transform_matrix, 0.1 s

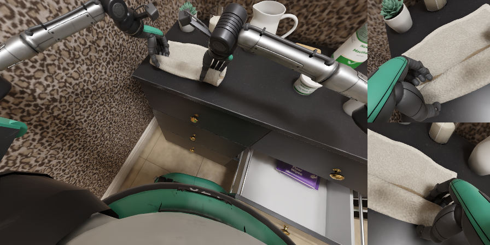R 516 47 878, -10 25 -96, 96 -22 -16, 49, tips 14 16 125, 21 77 125, 4 84 126, -13 78 121, -28 79 109. L 552 223 878, -18 -18 -97, -97 20 14, 48, tips 15 -17 124, 21 -77 125, 3 -83 126, -13 -82 122, -28 -80 109. Base. Head 14 55. Camera 132 17 1249, 42 14 -89, 24 -97 -4
right matrix: 0.252 0.962 -0.105 0.516 0.944 -0.220 0.247 0.047 0.214 -0.161 -0.963 0.878; gripper: 0.049; thumb: 0.014 0.016 0.125; index: 0.021 0.077 0.125; middle: 0.004 0.084 0.126; ring: -0.013 0.078 0.121; little: -0.028 0.079 0.109
left matrix: -0.165 -0.970 -0.180 0.552 -0.963 0.198 -0.183 0.223 0.213 0.144 -0.966 0.878; gripper: 0.048; thumb: 0.015 -0.017 0.124; index: 0.021 -0.077 0.125; middle: 0.003 -0.083 0.126; ring: -0.013 -0.082 0.122; little: -0.028 -0.080 0.109
base: 0.000 0.000 0.000
head: 0.243 0.961

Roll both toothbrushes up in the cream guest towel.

right matrix: 0.235 0.971 -0.031 0.517 0.947 -0.222 0.230 0.047 0.216 -0.084 -0.973 0.880; gripper: 0.048; thumb: 0.015 0.016 0.125; middle: 0.004 0.079 0.125; ring: -0.013 0.079 0.121
left matrix: -0.182 -0.978 -0.107 0.552 -0.959 0.200 -0.200 0.223 0.217 0.066 -0.974 0.879; gripper: 0.047; middle: 0.003 -0.078 0.126; ring: -0.013 -0.079 0.122; little: -0.027 -0.080 0.109
head: 0.242 0.959
